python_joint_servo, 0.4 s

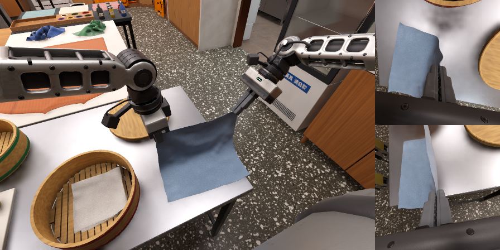R joints 92 72 -113 83 -43 68 -98, 423 -340 936, -1 65 -76, 100 2 0, 2. L joints 96 0 -109 81 100 -68 -10, 419 -83 937, 0 -9 -100, 100 2 0, 2. Torso joints 450. Base. Head -24 48. Camera 112 -32 1322, 61 -27 -74, -41 -91 0
right.servo_j([1.602, 1.263, -1.978, 1.448, -0.754, 1.193, -1.713])
right.gripper.move(0.002)
left.servo_j([1.673, -0.004, -1.897, 1.417, 1.745, -1.179, -0.173])
left.gripper.move(0.002)
torso.move(0.450)
base.move(0.000, 0.000, 0.000)
head.move(-0.419, 0.839)

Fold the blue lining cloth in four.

right.servo_j([1.534, 1.181, -1.969, 1.343, -0.714, 1.173, -1.769])
right.gripper.move(0.000)
left.servo_j([1.621, -0.018, -1.911, 1.328, 1.727, -1.166, -0.239])
left.gripper.move(0.000)
